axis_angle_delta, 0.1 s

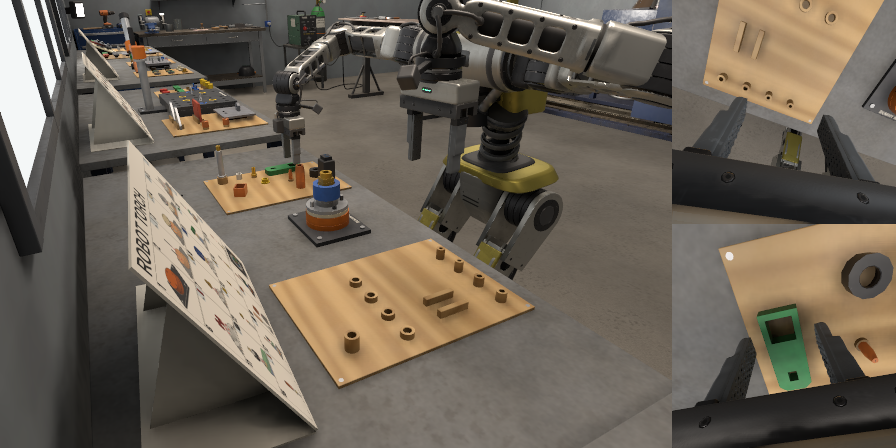R 351 -381 827, 0 0 -100, -3 100 0, 58. L 371 287 1010, 0 0 -100, 17 -99 0, 70. Base. Camera 814 836 1236, -40 -81 -44, -89 45 -2

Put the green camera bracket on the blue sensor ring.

right position: 0.0 -0.1 -1.6; rotation: -0.24 0.88 0.41 0.1
left position: 0.0 0.0 0.0
base: 0.0 0.0 0.0
